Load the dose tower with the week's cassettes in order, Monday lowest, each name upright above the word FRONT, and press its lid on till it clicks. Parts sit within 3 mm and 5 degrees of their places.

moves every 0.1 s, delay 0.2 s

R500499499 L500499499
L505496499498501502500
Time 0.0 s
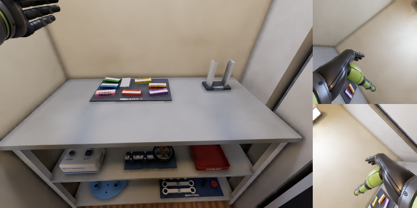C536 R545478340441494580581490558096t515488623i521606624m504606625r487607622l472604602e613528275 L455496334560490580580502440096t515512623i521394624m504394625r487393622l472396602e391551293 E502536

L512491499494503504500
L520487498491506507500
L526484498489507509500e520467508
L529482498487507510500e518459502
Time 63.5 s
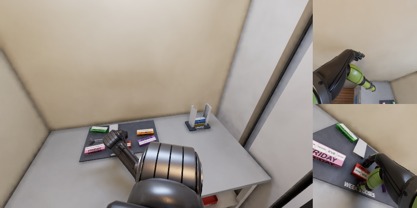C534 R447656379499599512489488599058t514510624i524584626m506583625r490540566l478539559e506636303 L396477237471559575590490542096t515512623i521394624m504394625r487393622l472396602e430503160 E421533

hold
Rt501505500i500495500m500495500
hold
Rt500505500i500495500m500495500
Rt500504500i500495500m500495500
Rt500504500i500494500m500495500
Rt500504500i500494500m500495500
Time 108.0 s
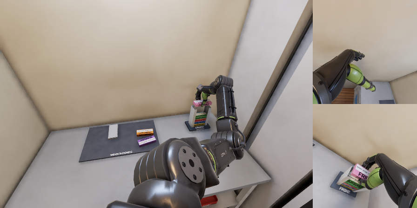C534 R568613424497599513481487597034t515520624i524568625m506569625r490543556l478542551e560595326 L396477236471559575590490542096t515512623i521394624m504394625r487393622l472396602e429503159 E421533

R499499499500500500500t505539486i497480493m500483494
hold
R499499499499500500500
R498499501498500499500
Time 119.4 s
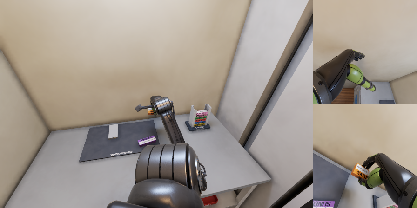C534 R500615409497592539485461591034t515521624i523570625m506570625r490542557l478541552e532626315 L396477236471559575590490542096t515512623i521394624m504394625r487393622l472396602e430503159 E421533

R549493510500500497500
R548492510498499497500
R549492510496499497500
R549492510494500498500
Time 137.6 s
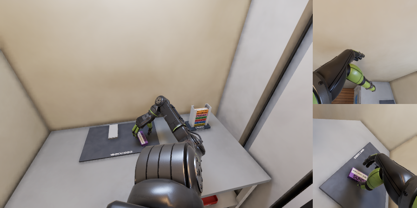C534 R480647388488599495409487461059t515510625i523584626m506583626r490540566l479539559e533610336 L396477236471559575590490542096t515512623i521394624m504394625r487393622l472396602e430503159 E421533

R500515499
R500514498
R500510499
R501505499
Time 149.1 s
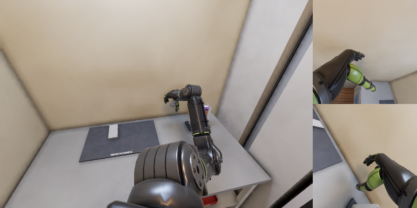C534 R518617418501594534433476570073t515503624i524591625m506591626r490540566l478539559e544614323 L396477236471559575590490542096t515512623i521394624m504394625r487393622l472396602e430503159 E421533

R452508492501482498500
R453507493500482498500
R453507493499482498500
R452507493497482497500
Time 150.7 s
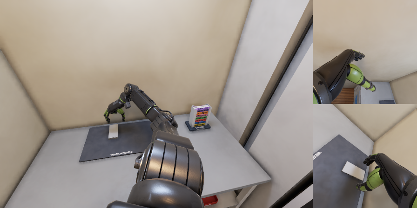C534 R435637408496600502401497484073t515503624i524591625m506591626r490540566l478539560e501594353 L396477236471559575590490542096t515512623i521394624m504394625r487393622l472396602e430503159 E421533

R496516498
R500509498
hold
hold
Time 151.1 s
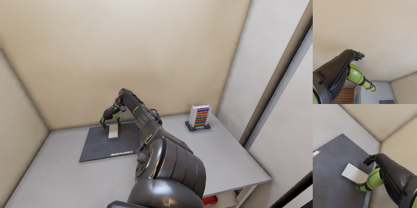C534 R431646407499600499402499478073t515503624i524591625m506591626r490540566l478539560e493592352 L396477236471559575590490542096t515512623i521394624m504394625r487393622l472396602e431503159 E421533

hold
hold
R501498498500499500500
R501500499
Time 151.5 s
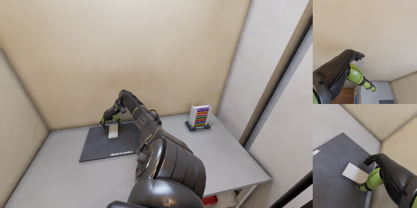C534 R431647407498600499402498478073t515503624i524591625m506591626r490540566l478539560e492593352 L396477236471559575590490542096t515512623i521394624m504394625r487393622l472396602e430503159 E421533

R500506500
R500513499
R500516499
R500515498
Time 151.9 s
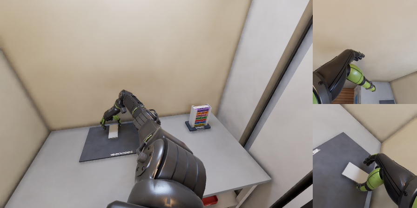C534 R431649408498600499403498477073t515503624i524591625m506591626r490540566l478539560e489592352 L396477236471559575590490542096t515512623i521394624m504394625r487393622l472396602e430503159 E421533

R500513498
R501510499
R501504498
hold
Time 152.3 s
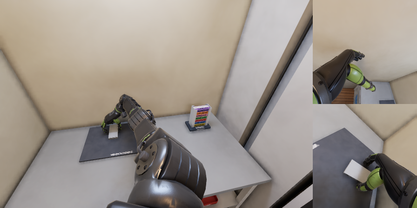C534 R431656408499600499403498477073t515503624i524591625m506591626r490540566l478539560e483589352 L396477236471559575590490542096t515512623i521394624m504394625r487393622l472396602e430503159 E421533

hold
hold
hold
Rt500505500i500495500m500495500
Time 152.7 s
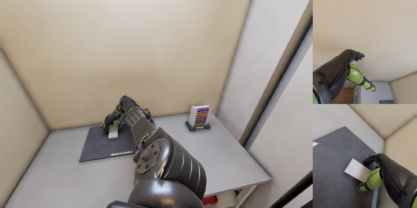C534 R430657408498600499403498477073t515503624i524591625m506591626r490540566l478539560e483589352 L396477236471559575590490542096t515512623i521394624m504394625r487393622l472396602e430503159 E421533

hold
Ri500495500m500495500
Rt500504500i500495500m500495500
Rt500504500i500495500m500495500
Rt500504500i500495500m500495500
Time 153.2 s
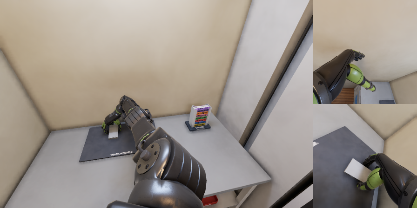C534 R430657408499600499403498477064t515507624i523586625m506586626r490540566l478539560e483589352 L396477236471559575590490542096t515512623i521394624m504394625r487393622l472396602e430503159 E421533

Rt500504500i500495500m500495500
Rt500504500i500495500m500495500
R501496498t500499500i501500500m500494500
R502487498t500509500i500496500m500496499r500500499
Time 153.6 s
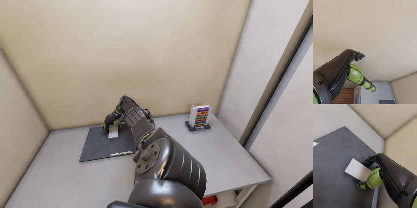C534 R430657408499600499403498477054t515511624i523580625m506580626r490540566l478539560e483589352 L396477236471559575590490542096t515512623i521394624m504394625r487393622l472396602e430503159 E421533

R503476499501501501500t501525496i499490499m500490497r500500497l501500498
R506468499502503502500t503539490i498483496m499485494
R509463498502505502500t503539489i498481496m499482494r500500497l501500497
R516465498503506502500t503540488i498478495m499479493r500500497
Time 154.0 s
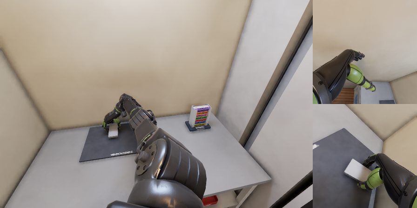C534 R431651408498600500402498478050t515513625i524578626m507578626r490540564l479539558e493594352 L396477236471559575590490542096t515512623i521394624m504394625r487393622l472396602e431503159 E421533

R525468500505508503500m500479494r500500497l501500498e540511496
R534472502506510504500r500500497l500500498e541515491
R543477503506512504500r500500497l500500498
R549482503507514504500
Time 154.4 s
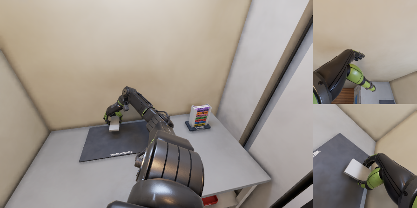C534 R437638408495600506401496487049t515514625i523578625m506578625r490540561l479539556e506597351 L396477236471559575590490542096t515512623i521394624m504394625r487393622l472396602e430503159 E421533

R551485504508515504500r500501498l500501498
R552488504507516504500
R552489504506516503500
R553489504506517502500r499501499l500501499
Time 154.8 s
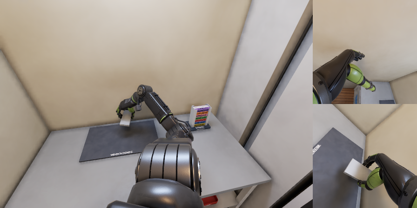C534 R458629411491598518401489507049t515514625i524578625m507578625r491540558l479540553e526605343 L396477236471559575590490542096t515512623i521394624m504394625r487393622l472396602e430503159 E421533

R552488505505517502500
R551488506503518503500
R550488505502518503500r500501499l500501499
R551489505501518502500
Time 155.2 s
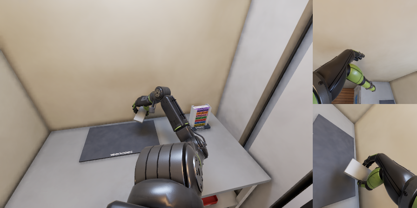C534 R481624413492595529406483531049t515514625i524578625m507578625r490541557l478541552e537611333 L396477236471559575590490542096t515512623i521394624m504394625r487393622l472396602e430503159 E421533

R550488505500518501500
R550488506499518501500
R550487506497518502500
R551488506496518502500
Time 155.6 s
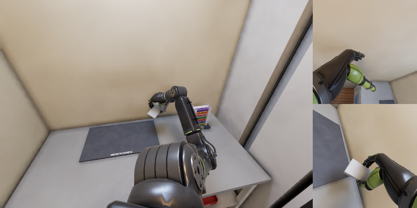C534 R506618417498595533421478558049t515514625i524578625m507578625r490542556l478542551e544613326 L396477236471559575590490542096t515512623i521394624m504394625r487393622l472396602e430503159 E421533

R551487507495517502500
R551487507494517502500
R550487507494517502500
R549487506493516502500
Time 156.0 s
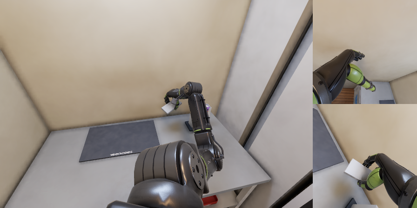C534 R529613420502597526441481578049t515514625i524578625m507578625r490542556l478542551e549608326 L396477236471559575590490542096t515512623i521394624m504394625r487393622l472396602e430503159 E421533

R551487507492515503500
R551488507492514503500e504476517
R551493507492514503500e503475517
R546501506492512502500
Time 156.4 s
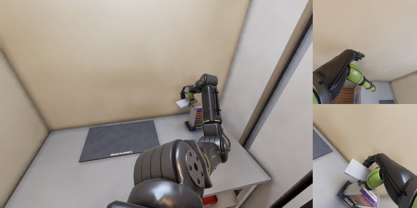C534 R549609422503599516459487590049t515514625i524578625m507578625r490542556l478542551e552601330 L396477236471559575590490542096t515512623i521394624m504394625r487393622l472396602e430503159 E421533

R535511504494509501500
R523518502496507501500
R511518501498504500500
R502512500
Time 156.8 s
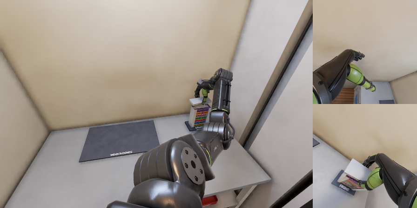C534 R568610424499600504476496597049t515514625i524578625m507578625r490542556l478542551e554591335 L396477236471559575590490542096t515512623i521394624m504394625r487393622l472396602e429503159 E421533

R499505499
hold
hold
hold
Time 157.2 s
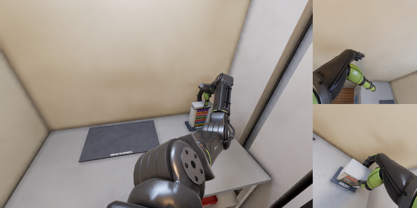C534 R572616425499600502480498598049t515514625i524578625m507578625r490542556l478542551e554592335 L396477236471559575590490542096t515512623i521394624m504394625r487393622l472396602e429503159 E421533

R499499500499501500500
R499500500498502500500
R498502500
R499504499
R499504499
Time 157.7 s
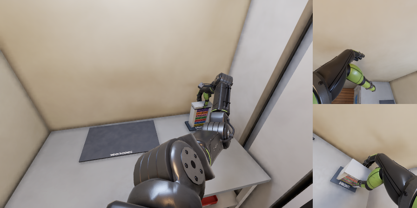C534 R571616425499600500481500598049t515514625i524578625m507578625r490542556l478542551e553591336 L396477236471559575590490542096t515512623i521394624m504394625r487393622l472396602e429503159 E421533

R499503499
R499503499
R500503499
R499503499
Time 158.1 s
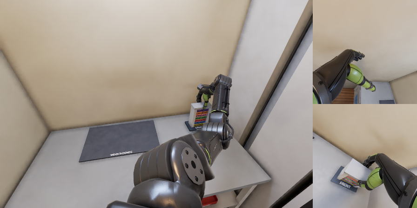C534 R571618425499600500482500598049t515514625i524578625m507578625r490542556l478542551e553592335 L396477236471559575590490542096t515512623i521394624m504394625r487393622l472396602e429503159 E421533

R499504499i499479496m498479494r500501500
R500504499
hold
R500499499
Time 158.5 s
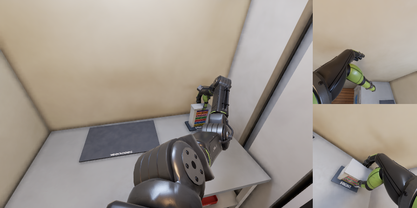C534 R571620425499600500481500598049t515513624i524577625m506577625r490543556l478542551e553593335 L396477236471559575590490542096t515512623i521394624m504394625r487393622l472396602e430503159 E421533

hold
hold
hold
hold
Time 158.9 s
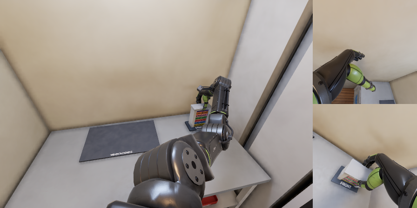C534 R571620425499600500481500598049t515513624i525577625m506577625r490543556l478542551e553593335 L396477236471559575590490542096t515512623i521394624m504394625r487393622l472396602e430503159 E421533

hold
R500500499
R500502499
R501505499
R501506499
R501508499
R501510499
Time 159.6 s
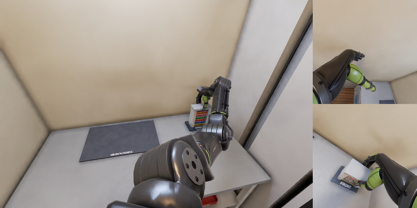C534 R571620426499600501481499598049t515513624i525577625m506577625r490543556l478542551e553593336 L396477236471559575590490542096t515512623i521394624m504394625r487393622l472396602e430503160 E421533

R501512499
R501514499
R502515499
R500501501500500500500
